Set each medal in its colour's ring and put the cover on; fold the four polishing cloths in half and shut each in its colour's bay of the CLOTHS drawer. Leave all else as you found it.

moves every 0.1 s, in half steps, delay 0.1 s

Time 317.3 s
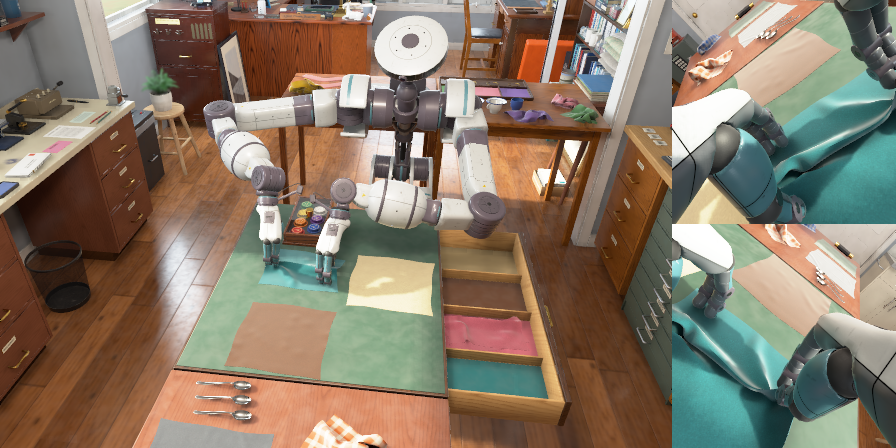C534 R451755583500600501497501400000t522557650i525574654m506565651e393690708 L493761574500600499524501597070t521488653i530397655m505397655e614724596

Lt501505500
Lm500495500
Lt501505500
Lt501506500m501497500
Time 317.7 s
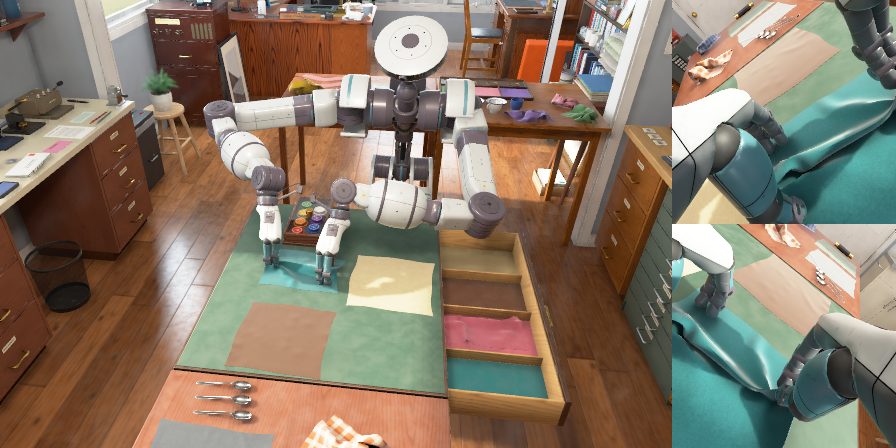C534 R451755583500600501497501400000t522557650i525574654m506565651e393690708 L493761574500600499524501597075t521489653i530393655m505393654e614724596

hold
Lt501510500i500496500m501494500
Lt501511500m500494500
Lt500511500
Lt500508500
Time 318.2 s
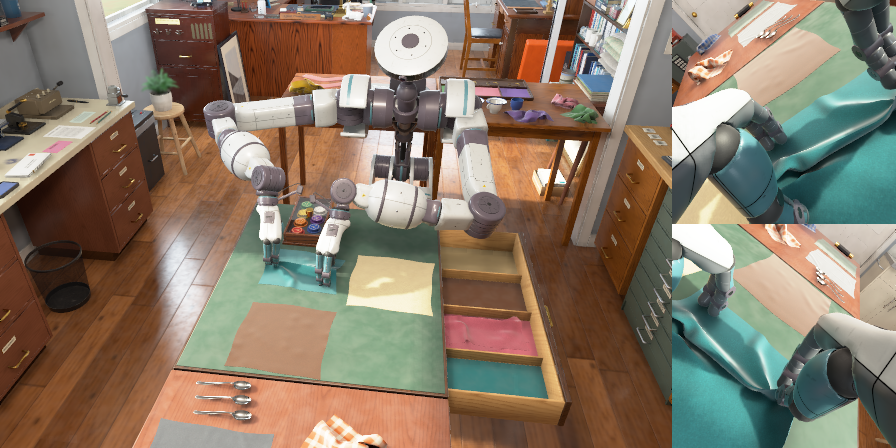C534 R451755583500600501497501400000t522557650i525574654m506565651e393690708 L493761574500600499524501597086t522496653i530390655m506388654e614724596

Lt500509499i500495500m500494500
Li500496500m500493500
Lt500509499i500493500m499490500
Lt500507499i500495500m499490500
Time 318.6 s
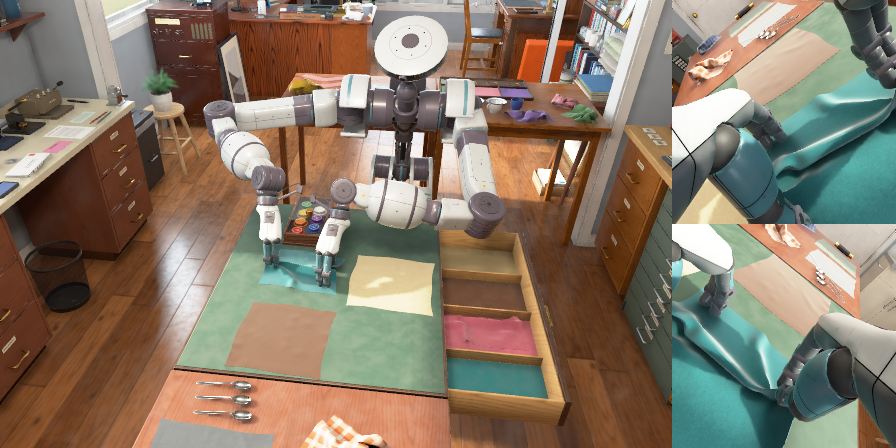C534 R451755583500600501497501400000t522557650i525574654m506565651e393690708 L493761574500600499524501597099t522504653i530386655m506385654e614724597

L500504500t500502500m499491500
Lt500498501i500497500m500492500
Lt500499501i500496500m500492500
Lt500499501
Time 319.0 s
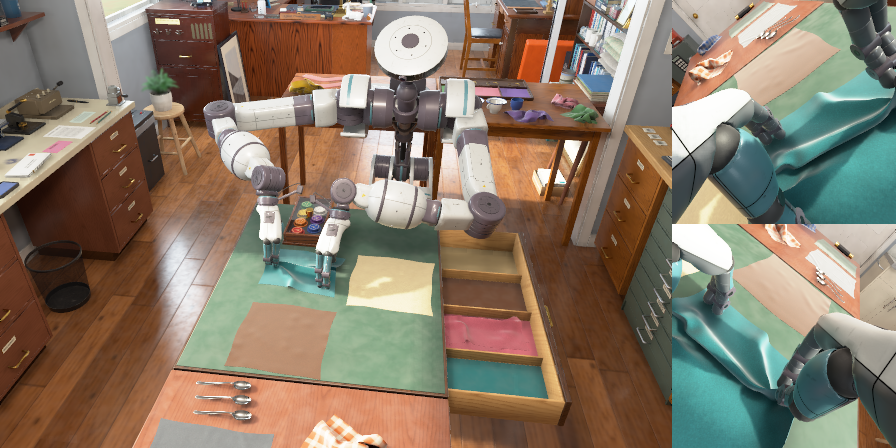C534 R451755583500600501497501400000t522557650i525574654m506565651e393690708 L493761574500600499524501597110t521508653i530380655m506375654e614724597

Lt500502500i500495500m500493499
Lt500503500i500496500
Lm500499500
Lt500505499i500498500m500503501
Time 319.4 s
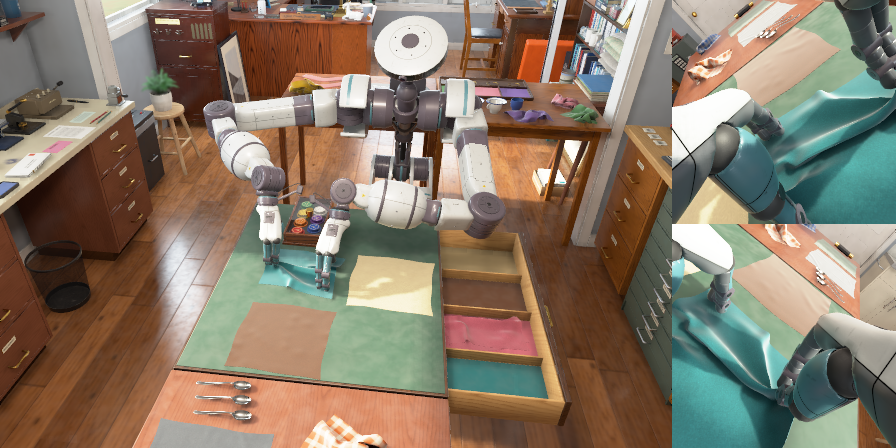C534 R451755583500600501497501400000t522557650i525574654m506565651e393690708 L492761574500600499524501597118t522509653i530374655m506367653e614724597

Lt500508497i500496499m500502501
Lt500508497
Lt500504499
Lt500499501m500502501
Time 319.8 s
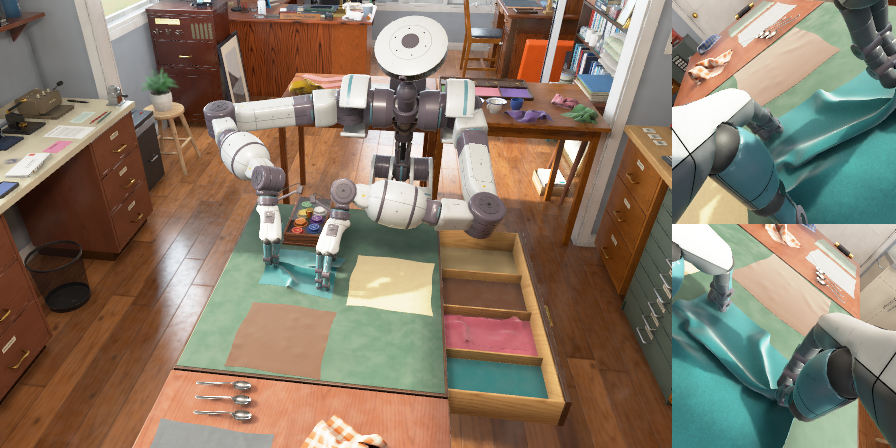C534 R451755583500600501497501400000t522557650i525574654m506565651e393690708 L493761574500600499524501597119t521517651i530371654m506368654e614724597

Lt500497501
hold
L500498500m501503500
L501492502
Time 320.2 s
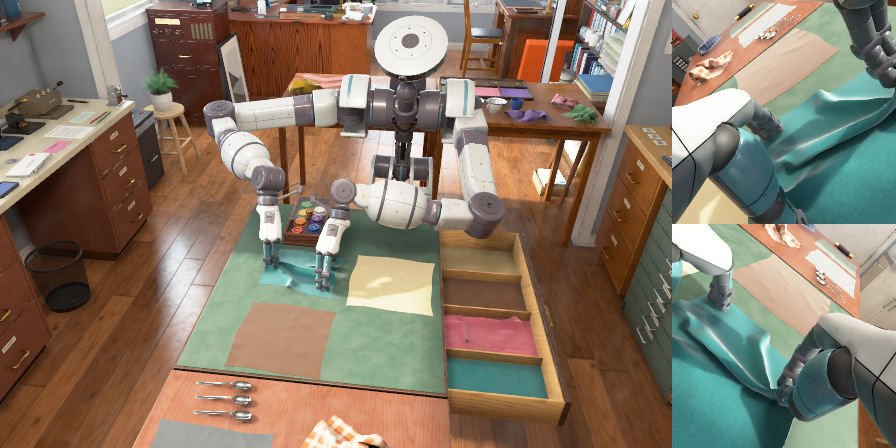C534 R451755583500600501497501400000t522557650i525574654m506565651e393690708 L493761574500600498524502597119t522514652i530370653m505368654e614724597

L501488502
L498486501m500499500e499488496
L498490501e499488496
hold
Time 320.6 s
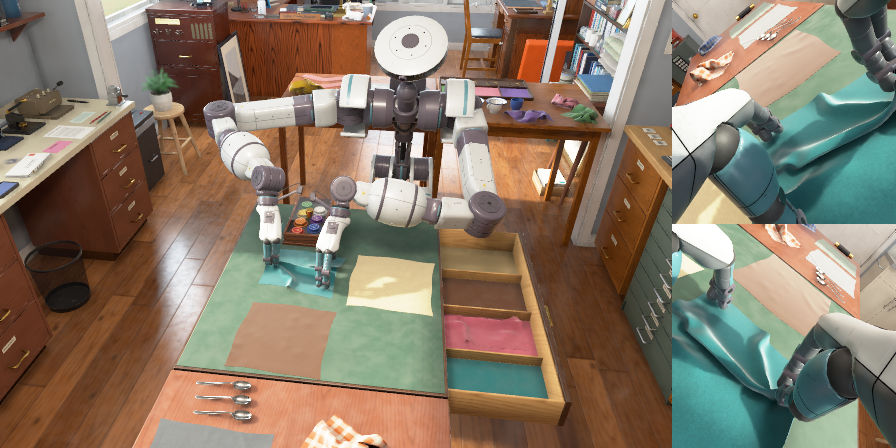C534 R451755583500600501497501400000t522557650i525574654m506565651e393690708 L492759574500600499524501597119t522514652i530370653m506370654e614723596

hold
hold
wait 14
L499494498503502501500t500491502i499507501m500504500
L497490499504504501500t500487502i499510501m500507500
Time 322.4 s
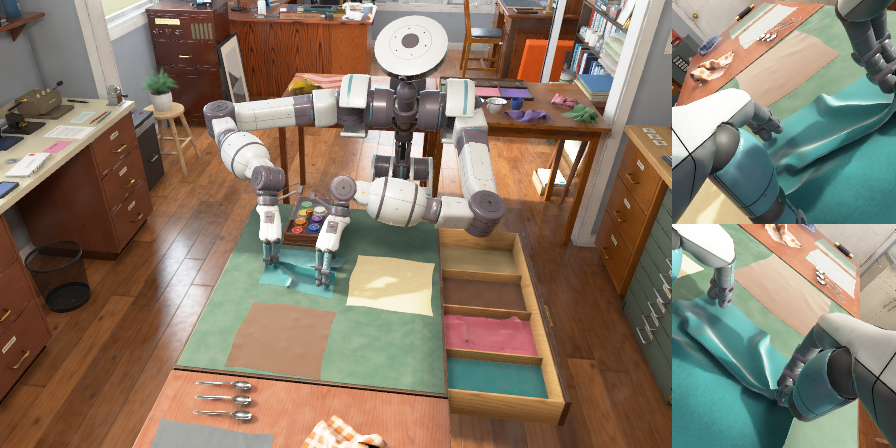C534 R451755583500600501497501400000t522557650i525574654m506565651e393690708 L492759574500600499524501597119t522513652i530370654m506370654e613723596

L496488499t500485501i500512501m500510500
L492492503t500488500i500510500m500511500
L492494503t500490500i500510500m499511500
L494498502t500490500i500511500m499511500
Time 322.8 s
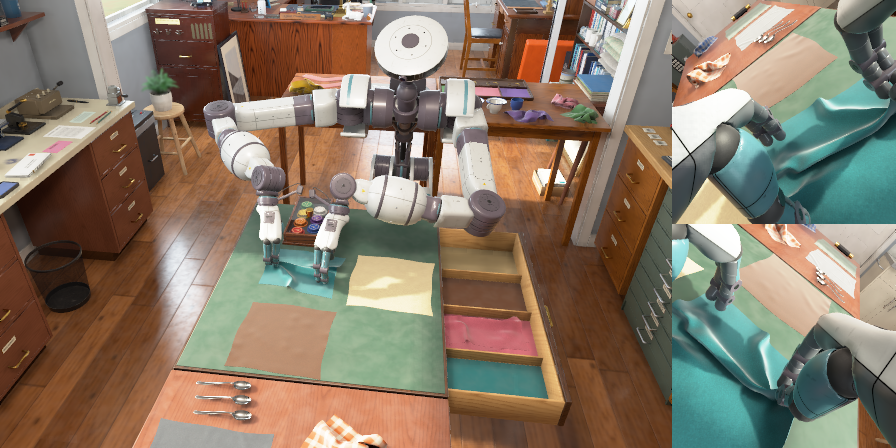C534 R451755583500600501497501400000t522557650i525574654m506565651e393690708 L491757574500600501526499597093t522496653i530385655m506382654e613722596

Lt500489500i500511500m500511500
Lt500489500i500511500m500511500
Lt500490500i500511500m500511500
L499500498t500498500i500505500m500511500
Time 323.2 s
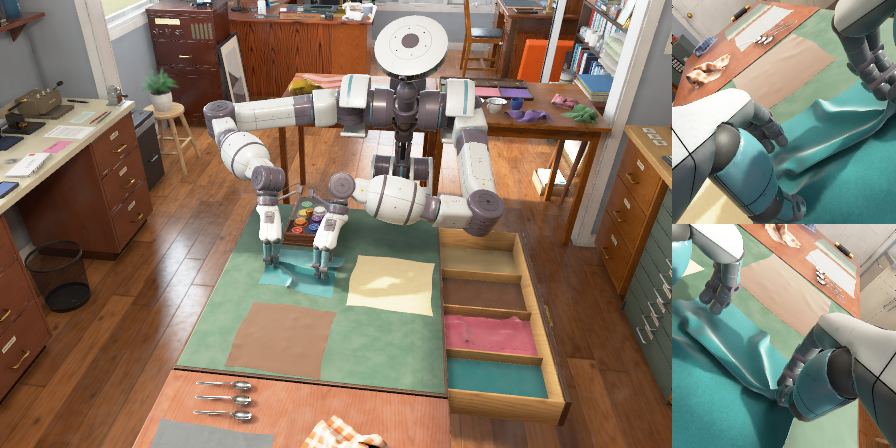C534 R451755583500600501497501400000t522557650i525574654m506565651e393690708 L491756575500600501525499597066t522484653i530399655m506396654e612722596

L499502498t500499500i500505500m500505500
L500502500t500498500m500504500
L500506500m500502500
L500508500t500493499i500505499m500504499
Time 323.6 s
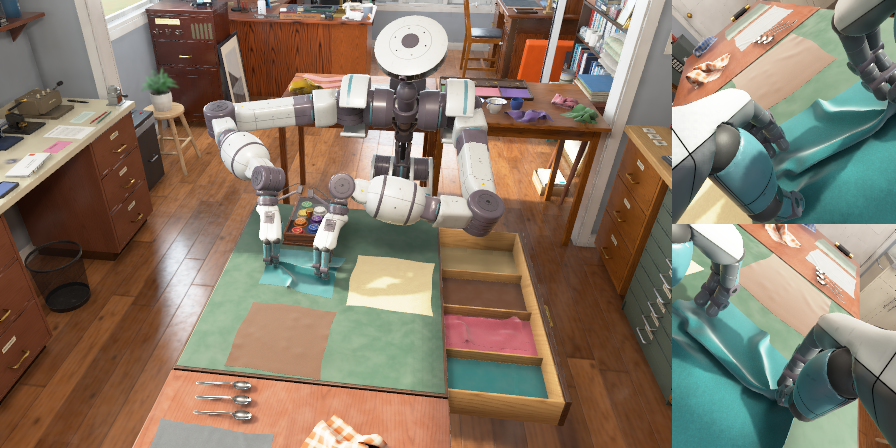C534 R451755583500600501497501400000t522557650i525574654m506565651e393690708 L491757574500600501526499597056t522480653i530405655m506404654e612722596

L498512501t499500500i501500500m500501500
L498512501t499500500i500499500
L501512502t500502500
L503512501
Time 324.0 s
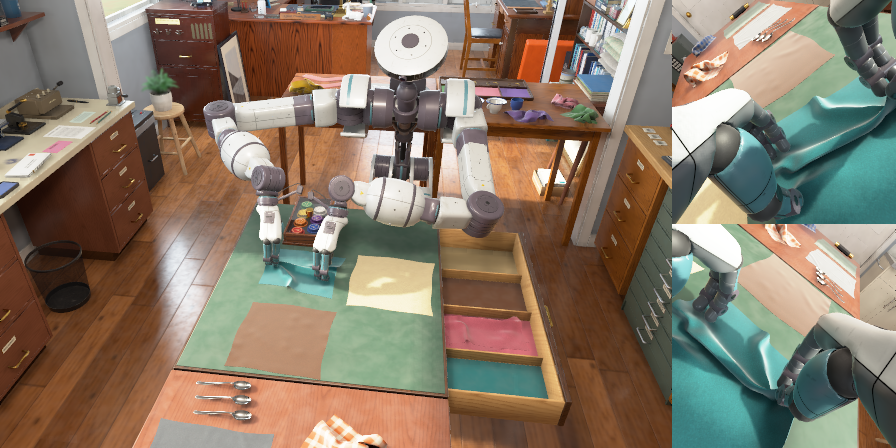C534 R451755583500600501497501400000t522557650i525574654m506565651e393690708 L490759575500600501526499597052t521478653i530406655m506405654e612723596

L503512501
L500510500
hold
Lt500498500i500501500m500501500
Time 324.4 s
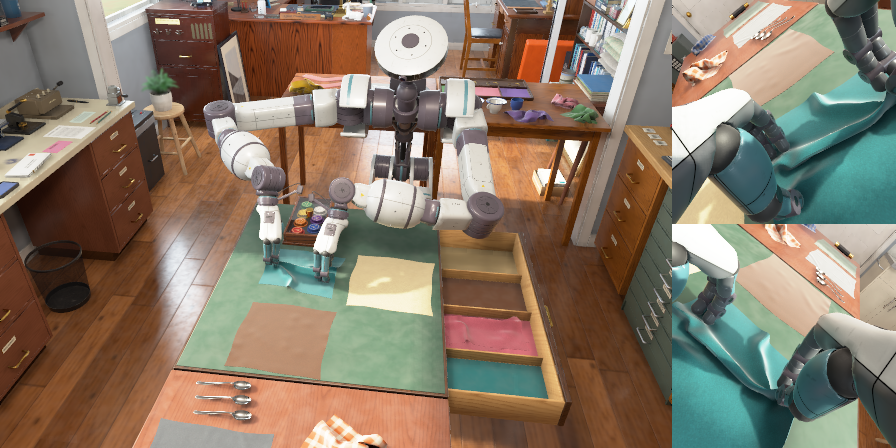C534 R451755583500600501497501400000t522557650i525574654m506565651e393690708 L491761575500600501525499597053t521479653i530406654m506406654e612724597

L499504498t500495500i500505500m500505500
L497504497
L497504497t500496500m500505500
L499504498t500496500i500505500m500505500
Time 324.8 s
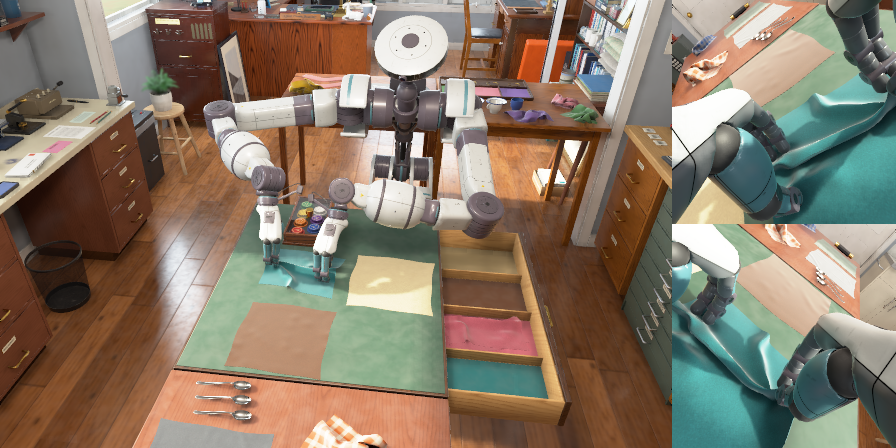C534 R451755583500600501497501400000t522557650i525574654m506565651e393690708 L490761574500600500525500597046t521475653i529408655m506410654e612724597

L501504497
L501504497t500496500i500505500m500505500
L499504498t500496500i500506500m500505500
L499506498t500496500m500505500
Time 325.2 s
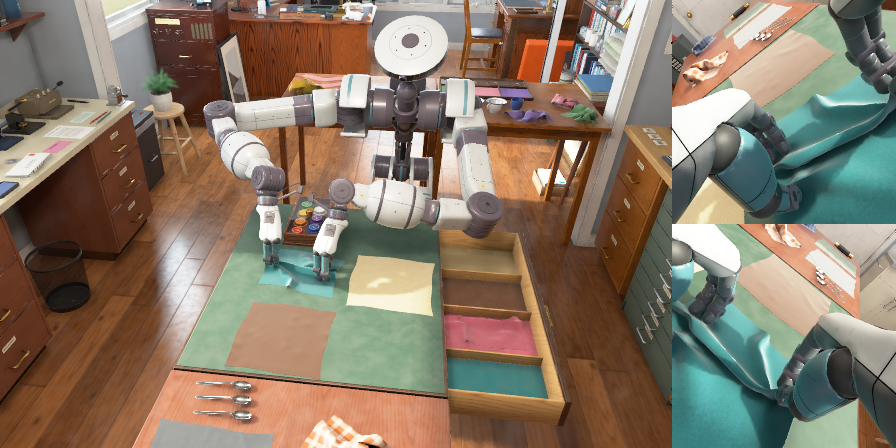C534 R451755583500600501497501400000t522557650i525574654m506565651e393690708 L490761574500600501525500597039t521473653i530411655m506415654e612724597

L499506498t500496500i500507500m500505500
L499506498t500496500i500507499m500505500
Lt500496500i500508499m500505500
Lt500496500i500508499m500505500
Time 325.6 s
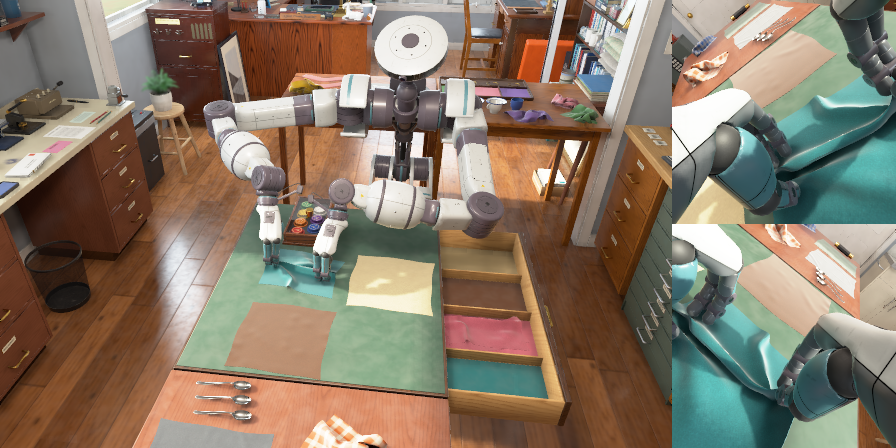C534 R451755583500600501497501400000t522557650i525574654m506565651e393690708 L490761573499600500525500597030t521468653i530414655m506422654e612724597

Lt500496500m500505500
Lt500496500i500507500m500505500
Lt500495500i500507500m500505500
Lt500495500i500507499m500505500
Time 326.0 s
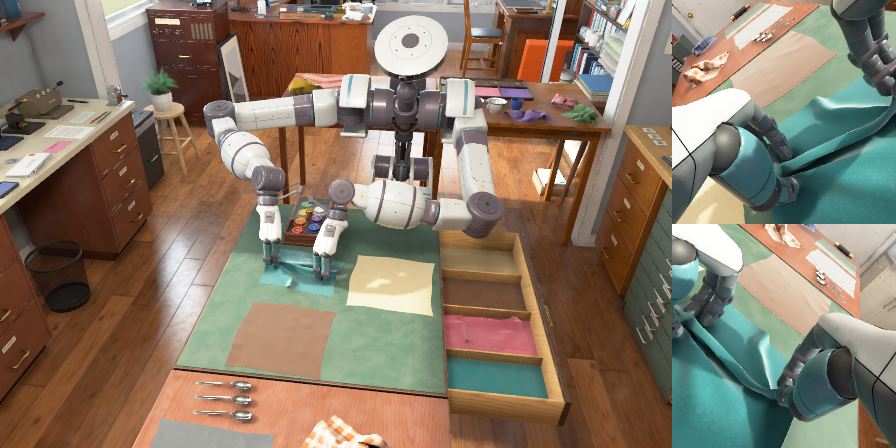C534 R451755583500600501497501400000t522557650i525574654m506565651e393690708 L490760573499600500525500597020t521464653i530419656m506427655e612724597

Lt500495500i500505499m500505500
L501506502t500495500i500503499m500506500
L501500502t500495500m500506500
L501496504t500495500m500506499e501490496
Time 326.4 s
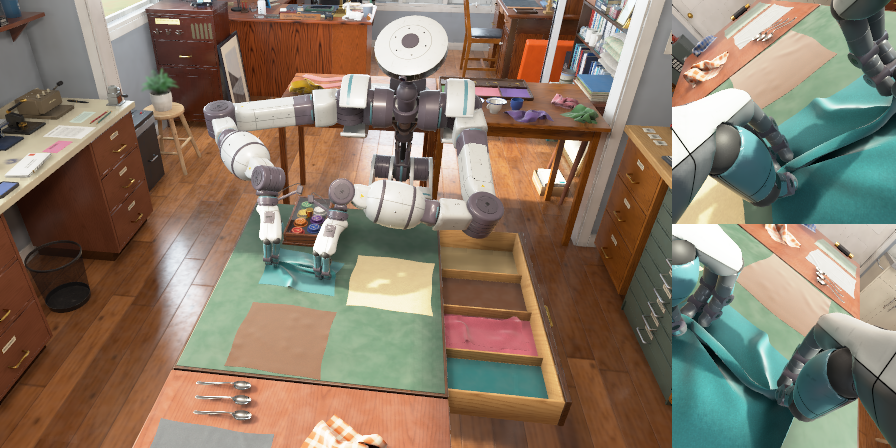C534 R451755583500600501497501400000t522557650i525574654m506565651e393690708 L490760573499600500525500597010t521458653i530422655m506433655e612724597

L499490503t500495500m500506499
L497486499t500495500
L497484499t500495500
L500484500t500494500
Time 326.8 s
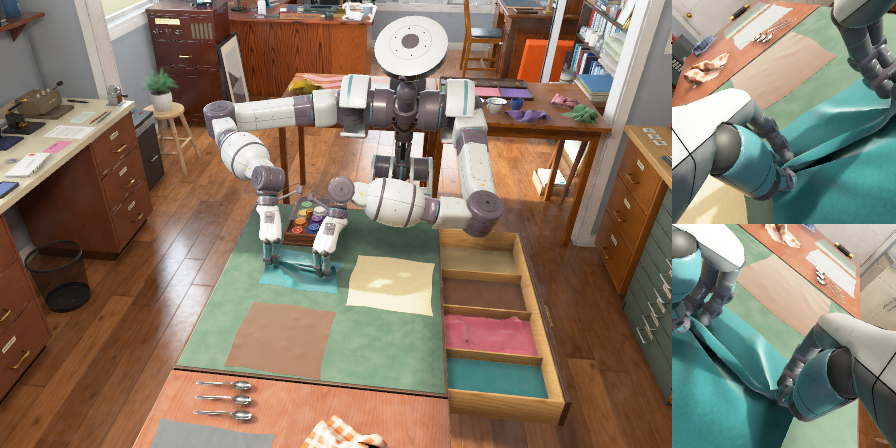C534 R451755583500600501497501400000t522557650i525574654m506565651e393690708 L490758573500600501525499597002t522453654i530423655m506438655e612722596

L500484500t500494500
L502486499t500494499
Lt501484494i500510497m501507497
Lt503470487i500520493m501512494
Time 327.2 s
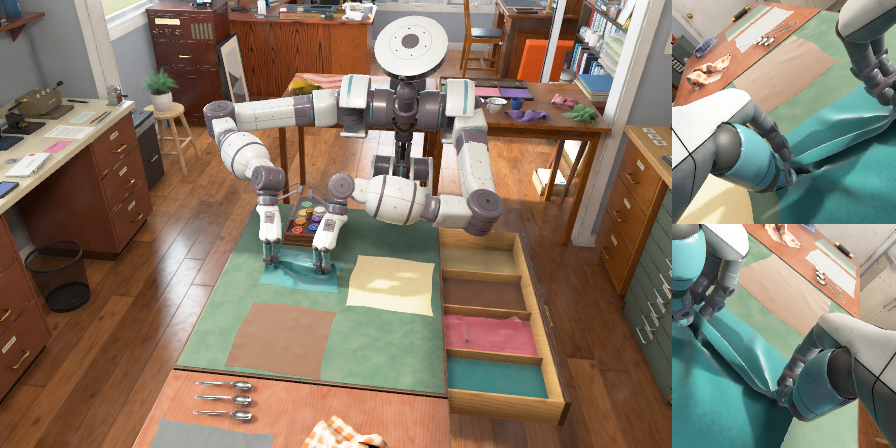C534 R451755583500600501497501400000t522557650i525574654m506565651e393690708 L490755573500600501526499597000t522450654i530423655m505437655e612721595

L500500500t504460480i499526490m502516492
Lt504462480i499522491
Lm503514492
hold
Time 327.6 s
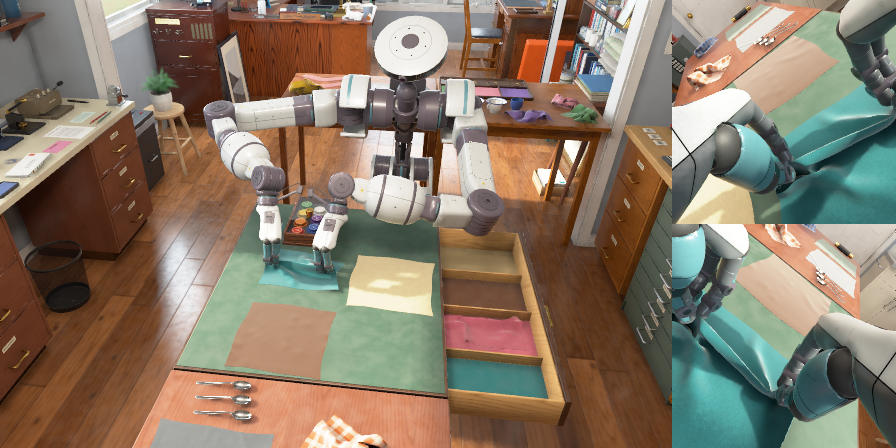C534 R451755583500600501497501400000t522557650i525574654m506565651e393690708 L490755573500600501525499597000t523447653i529428653m503440655e612721595

Lt504464481
hold
hold
hold
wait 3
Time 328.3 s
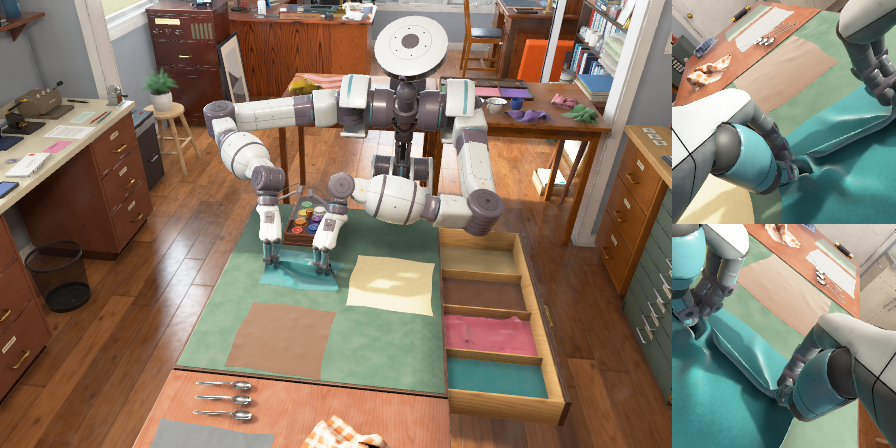C534 R451755583500600501497501400000t522557650i525574654m506565651e393690708 L490755573500600501525499597000t527447653i530428654m511438656e612721595

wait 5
Lt499468484i499518492m496513492
Lt495498499i500495502m496492500
Lt494544504i500461504m499456504
Lt497560502i501447501m500438503
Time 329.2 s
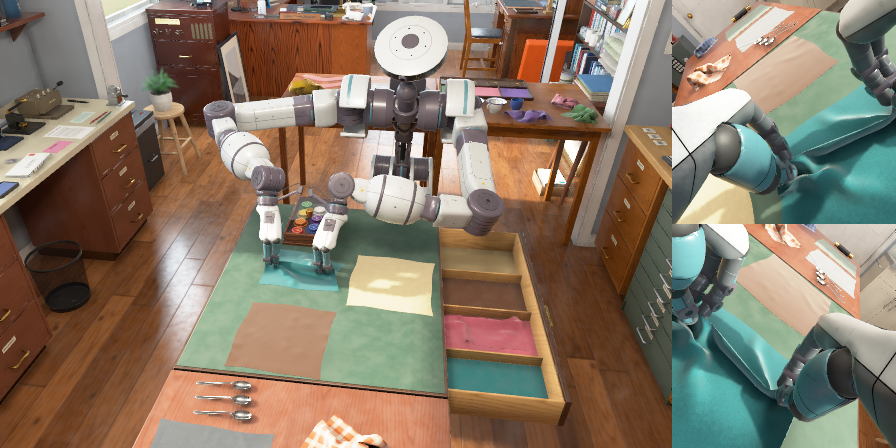C534 R451755583500600501497501400000t522557650i525574654m506565651e393690708 L490755573500600501525499597000t525446653i529424655m505436655e612721595

L502498499498500501500t498561498i500455497m501442497
L502498499497498499500t500535494i500476495m500469495
L501498497497498499500t499515496
L499500498498498501500m500497499
